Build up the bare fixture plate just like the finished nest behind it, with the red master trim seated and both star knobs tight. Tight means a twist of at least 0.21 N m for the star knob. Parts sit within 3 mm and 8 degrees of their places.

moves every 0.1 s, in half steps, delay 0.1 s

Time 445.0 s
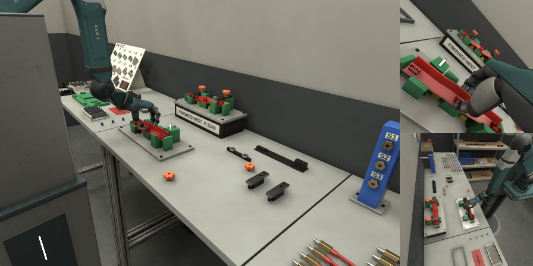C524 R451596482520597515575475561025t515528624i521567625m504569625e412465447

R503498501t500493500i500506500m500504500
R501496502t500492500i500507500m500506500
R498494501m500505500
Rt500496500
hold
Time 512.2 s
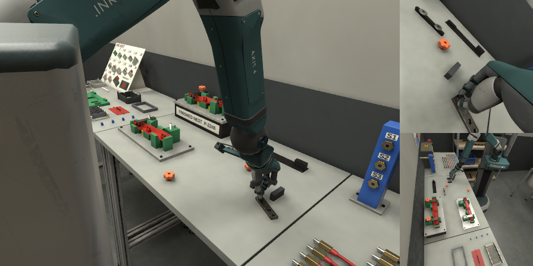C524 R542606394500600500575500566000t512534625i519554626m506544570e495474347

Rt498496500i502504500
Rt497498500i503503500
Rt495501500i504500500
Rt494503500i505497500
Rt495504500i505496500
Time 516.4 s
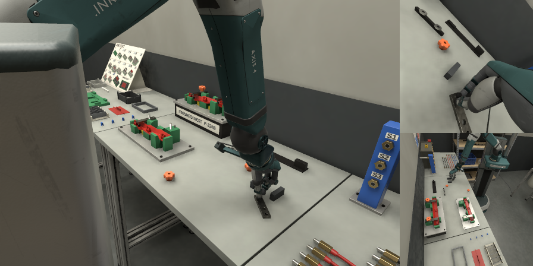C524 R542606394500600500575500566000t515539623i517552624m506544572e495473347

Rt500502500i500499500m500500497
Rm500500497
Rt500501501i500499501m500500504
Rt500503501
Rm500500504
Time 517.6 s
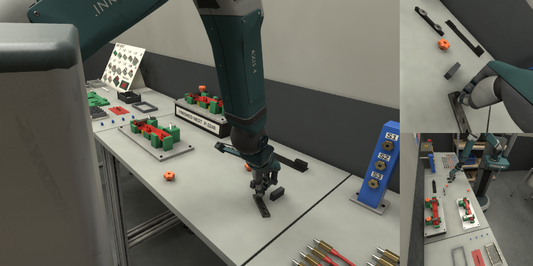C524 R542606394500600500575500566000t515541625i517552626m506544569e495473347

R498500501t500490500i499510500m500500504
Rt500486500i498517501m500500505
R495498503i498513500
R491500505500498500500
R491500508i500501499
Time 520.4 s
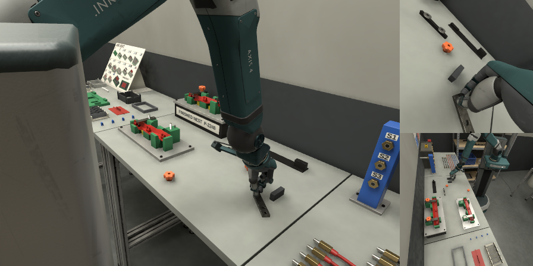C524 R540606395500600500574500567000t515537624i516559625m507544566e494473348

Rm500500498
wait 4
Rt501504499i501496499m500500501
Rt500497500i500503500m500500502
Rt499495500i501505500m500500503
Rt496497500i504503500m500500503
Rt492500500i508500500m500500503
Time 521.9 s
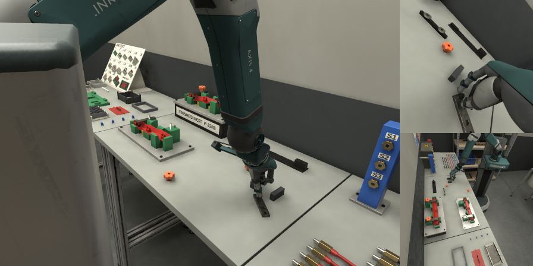C524 R540606395500600500574500567000t505540624i526556625m507544570e494473348

Rt507505500i496495499
Rt506503500i497496499
hold
Rt507503498i498496498
Ri497496498m500500501
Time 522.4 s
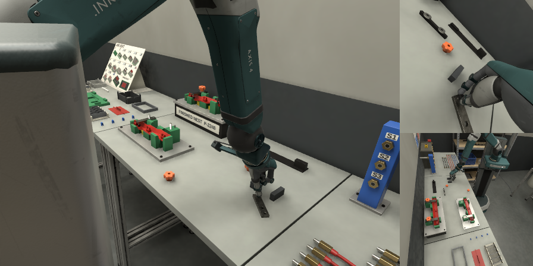C524 R540606395500600500574500567000t509541625i522555625m507544571e494473348

Rt508504498i496496498
Ri496496498
Rt505503499
hold
Rt502495501i498506501
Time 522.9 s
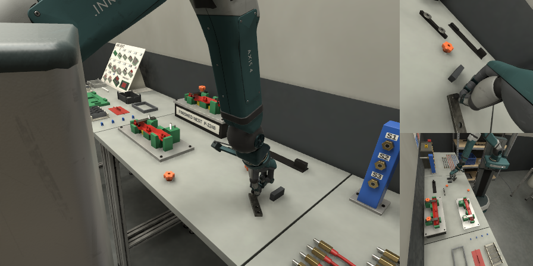C524 R540606395500600500574500567000t514542623i517553624m507544572e494473348

Rt502492501i498509502
Rt501491501i498509501
Rt498494500i501506500
Rt493498500i506501500
Rt490503500i510498500
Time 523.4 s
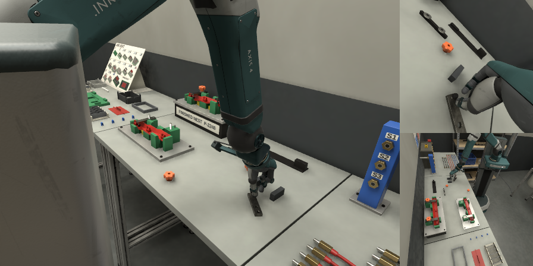C524 R540606395500600500574500567005t513533624i517563625m507544572e494473348

Rt490505500i510495500
Rt494506500i505494500
Rt501507499i500493499
Rt506509499i496492498
Rt507508499i495492498
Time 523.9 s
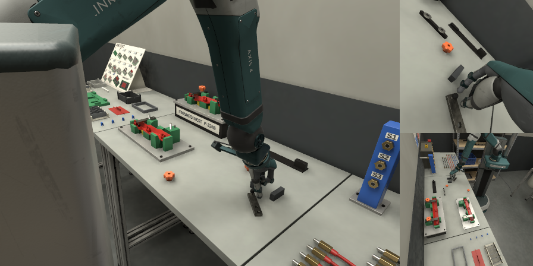C524 R540606395500600500574500567000t507542624i525554625m507544572e494473348

Rt506503500i497496499
Ri498499500
Rt504500500i499501500
Rt504500499i498501500
Rt505500499i498500500
Ri497500499
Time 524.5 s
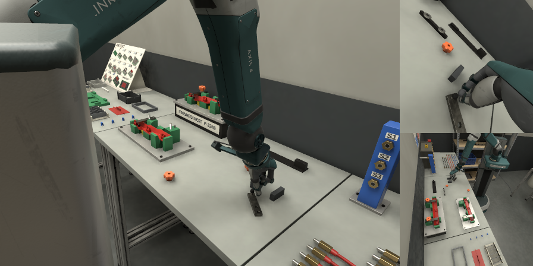C524 R540606395500600500574500567000t512544623i520552624m507544572e494473348

Rt506501499i497499499
hold
hold
Rt504493501i498509502
Rt504490501i498511502
Rt501491501i499510501
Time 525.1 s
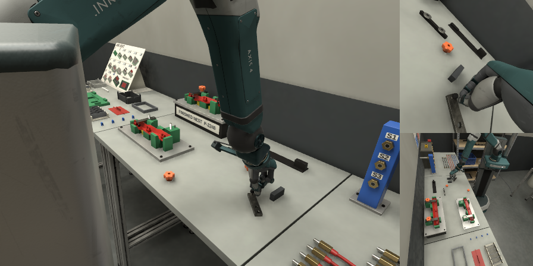C524 R540606395500600500574500567000t515539624i516556624m507544572e494473348

Rt495496500i504504500
Rt491501500i509499500
Rt489505500i510496500
Rt492506500i507495500
Rt498507500i501494500
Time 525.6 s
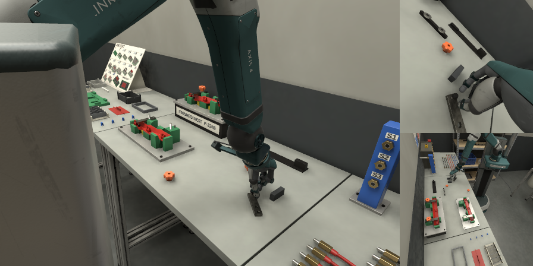C524 R540606395500600500574500567001t506535624i525560625m507544572e494473348

Rt504508499i497492499
Rt507508499i495491498
Rt507504500i497495499
hold
Rt503500500i499501500
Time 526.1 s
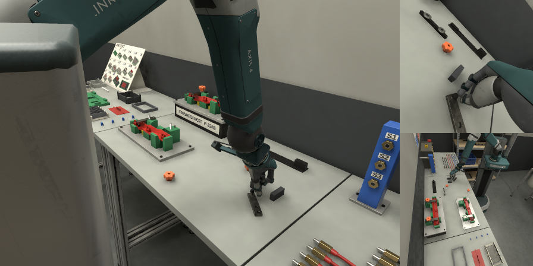C524 R540606395500600500574500567000t511544624i522551624m507544572e494473348

Rt503500499
Rt503500499i498500499
Rt504500499
Ri498500499
Ri498500500
Rt504501500
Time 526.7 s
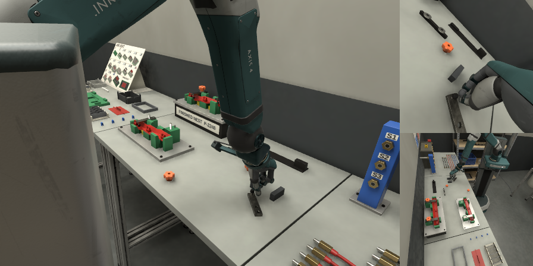C524 R540606395500600500574500567000t512543623i519552624m507544572e494473348

Rt502501500i499500500
Rt501496501i500505501
Rt500491501i501510501
Rt500490501i501510501
Rt500493501i500507501
Rt502496501i498503501
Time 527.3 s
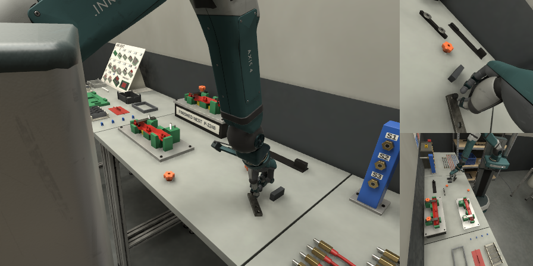C524 R540606395500600500574500567004t512534624i519562625m507544572e494473348

Rt503499500i497501500
Rt501500500i499500500
Rm500500501
Rt501499500i499499500m499499502
Ri498499500
R498498501t501500500i498501500
R500486500t500499500i499499500m500500501
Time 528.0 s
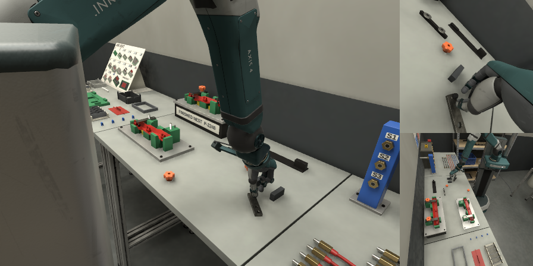C524 R540606395500600500574500567006t515532624i516563625m506543574e494473348

R500476496t501501500
R503476477500504500500t501505499i501496499m500500499
R508484461500506500500t500505500i500496500m500501500
R512496449500510500500t500504500i500496500
R514508448500510500500t500502500m500500501
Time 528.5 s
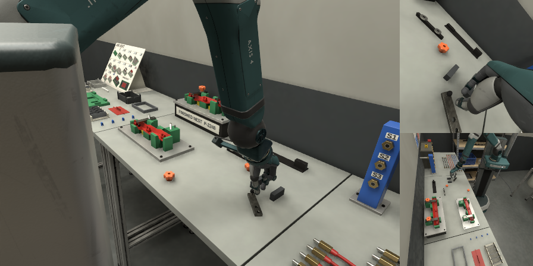C524 R541601390500600500576500565001t515536624i516560625m506544574e493469344

R510518462500508500500i500499500
R506522478t500505499i500496499m500500499
R505518488500502500500t500499500i500499500m500499500
R504514491t500503499i500497499m500500499
R504512491t500498501i500501501m500500501
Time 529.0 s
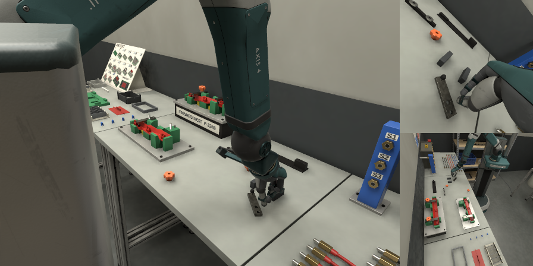C524 R543605383500600500579500561000t515539624i516556625m506543574e496471343

R503508494500500500500t500503499i500498499m500500499
Rt501506498i501495498m500500497
R500500500500500500500t500499500i500501500m500500501
R500500500t500501500i500499500m500500501
Rt500505499i501495499m500500498
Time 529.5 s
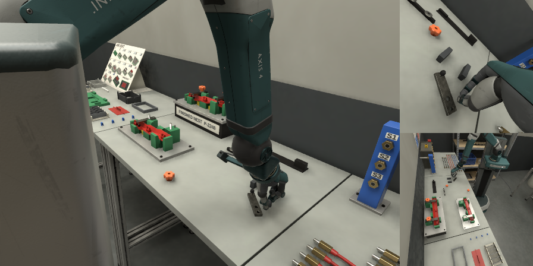C524 R543607382500600500580500560000t516540623i516554624m506543574e497472343

Rt500508497i501492497
R500502500
Rt501506498i501494498m500500497
R500502500i501495498m500500497
Rt501506498i501494498m500500497
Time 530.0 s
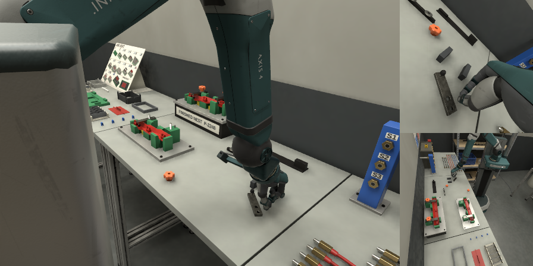C524 R544607382500600500580500560000t516542623i517553624m506544568e497472343

R499502498m500500497
Ri501495498m500500497
R500504500t501505498m500500497
R500504500m500500497
R500506500i500496499m500501498
Ri500495498m500501498
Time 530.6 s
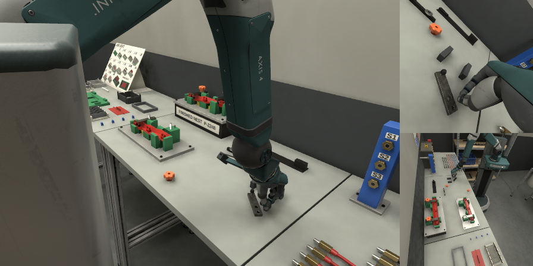C524 R543608382500600500580500560000t516542623i517553624m506544564e498473343

R500502500
R500502500i501495498
hold
R500502500
R500502500
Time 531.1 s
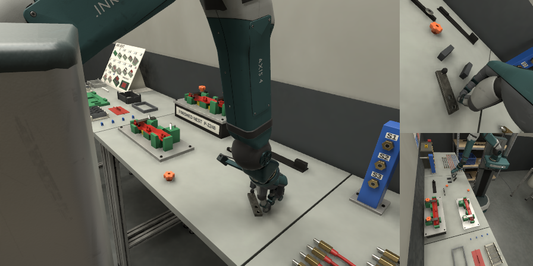C524 R543609382500600500580500560000t516542623i517553624m506545563e498474343

R500502500
R500502500
hold
R500500500
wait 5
R496498498
R491496496
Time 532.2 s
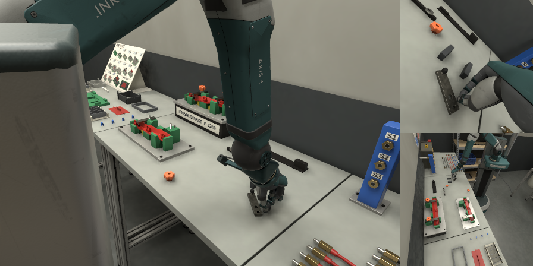C524 R543609382500600500580500560000t516542623i517553624m506545563e498474343

R483496494
R477496492
R505500501
hold
hold
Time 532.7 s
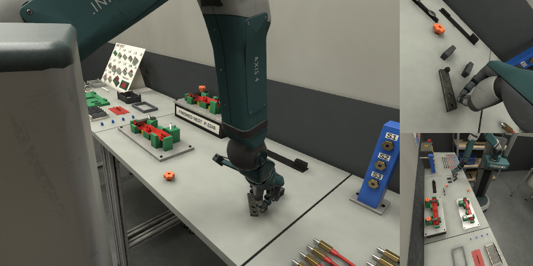C524 R542608382500600500580500560000t516542623i517553624m506545563e498473343

hold
hold
Rt499495502i499504502m500499512
R500500500
R492500498
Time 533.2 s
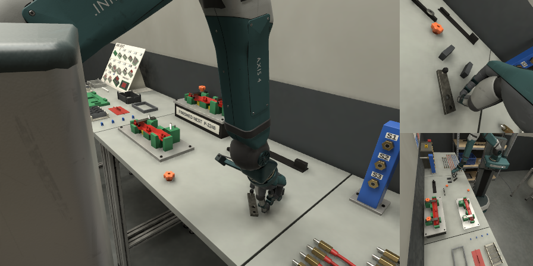C524 R542609382500600500580500560000t515539624i516556626m506543572e498473343

R485500497i500501500m500500502
R477498497500498500500
R472498495500498500500
R470498496500496500500
R470500501500496500500
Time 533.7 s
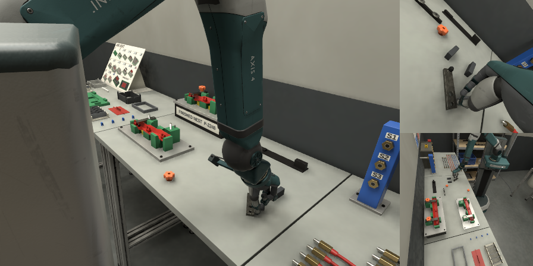C524 R537608381500600500579500562000t515537625i516556626m506543574e496471344

R472502504500496500500m500500501
R472502504500496500500
R472500507500494500500
R471498510500494500500
R473500513500494500500
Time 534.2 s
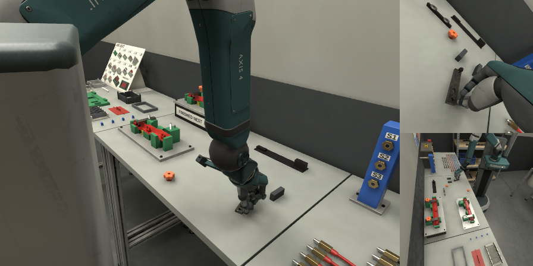C524 R530608382500600500576500565000t515537625i516557626m506543575e493470346

R475502517500494500500
R478502517500492500500
R477502520500492500500
R479502524500494500500
R483502526501494502500
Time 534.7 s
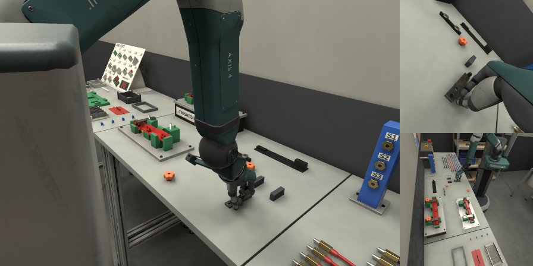C524 R524609387500600500571499570000t515537625i516557626m506543575e491471349

R486500529500494500500
R488498528500494500500
R490498522500494500500
R494498517
R498498508500498500500
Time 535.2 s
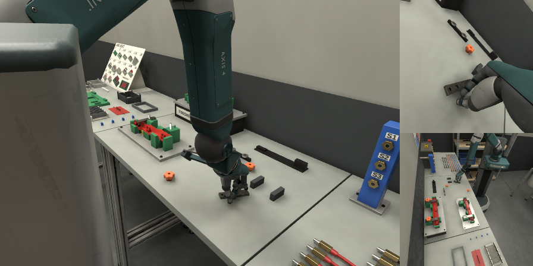C524 R522608392500600500568500573000t515537625i516556626m506543575e488471351

hold
R498500501
hold
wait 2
R500498504
R498498508500498500500
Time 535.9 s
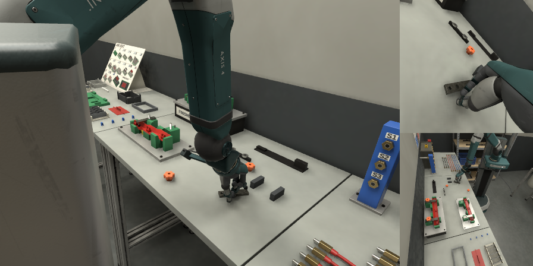C524 R521608393500600500568500574000t515537625i516556626m506543575e488471351

R498500513
R497500515500498500500
R497500518500496500500
R497498518
R498500517500498500500
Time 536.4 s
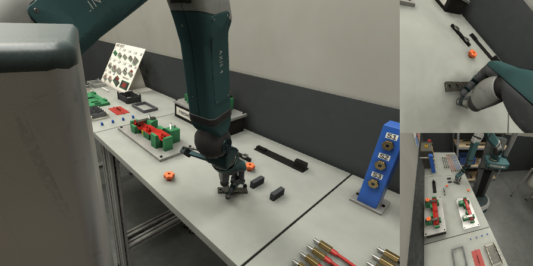C524 R521608397500600500566500575000t515537625i516556626m506543575e487472353

R498500517500498500500
R499502514
R500502512500498500500
hold
hold
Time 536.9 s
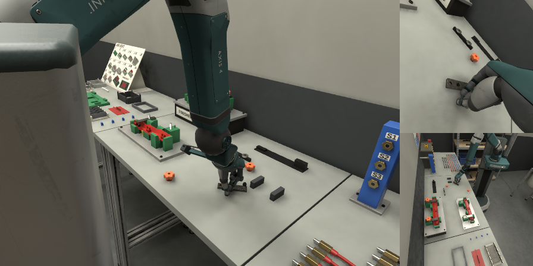C524 R521608400500600500565500576000t515537625i516556625m506543575e487472354

hold
R500488500
R500476500t501498500i500502500
R504468500497492495500
R507470500494484490500t500496500i499504500
R511480507493478483500
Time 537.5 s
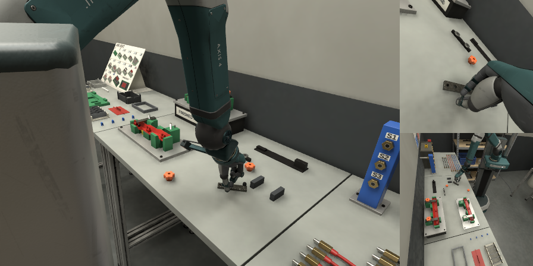C524 R521604400503600499562499578000t515535625i516558625m506543575e485468351

R513490511492474482500t500495500i499505500
R517496513491474480500
R519498512491474480500t500496500i499504500
R519498512491474480500t500496500i500504500
R517498513490474478500t500496500i500505500
